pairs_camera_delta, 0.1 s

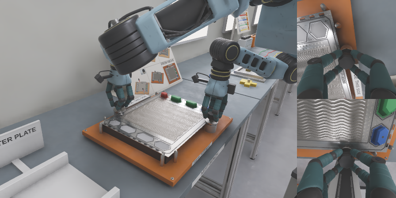R 219 54 781, -4 91 41, 57 -32 76, 14, tips 19 -15 129, 19 15 129, -19 15 129, -19 -15 130. L -105 17 831, -4 91 42, -66 -34 67, 17, tips 19 16 130, 19 -17 130, -19 -14 130, -19 14 130. Base. Camera 449, 4 -91 -41

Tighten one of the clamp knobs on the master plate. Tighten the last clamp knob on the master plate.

R: position x=+1 y=+0 z=+0 rotation rx=+0.1 ry=-1.6 rz=-0.8 grip=-13 thumb thumb_x=+0 thumb_y=+1 thumb_z=+0 index index_x=+0 index_y=-2 index_z=-1 middle middle_x=+0 middle_y=-2 middle_z=-1 ring ring_x=+0 ring_y=+2 ring_z=-1 | L: position x=+1 y=-1 z=+0 rotation rx=+0.1 ry=-1.6 rz=-0.8 grip=-14 thumb thumb_x=+1 thumb_y=-2 thumb_z=+0 index index_x=+0 index_y=+2 index_z=+0 middle middle_x=+0 middle_y=+2 middle_z=-1 ring ring_x=+0 ring_y=-2 ring_z=+0 | base forward=+0 left=+0 turn_left=+0.0
